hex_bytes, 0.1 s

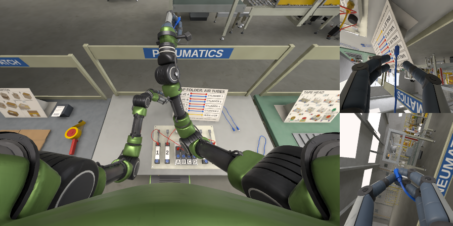R 25 215 556, 26 -9 96, 33 94 0, 0, tips 0 -8 143, 12 13 147, -12 2 144. L -31 659 508, 70 64 32, -41 -1 91, 26, tips 0 22 146, 12 -21 147, -12 -21 147. Base. Head 0 60. Camera 937, 0 87 50, 100 0 0

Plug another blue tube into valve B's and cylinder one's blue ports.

800800800800800800FFF80080080080080080080080080083980285E7ED748803CC2800800800800800800800800800800800800800800
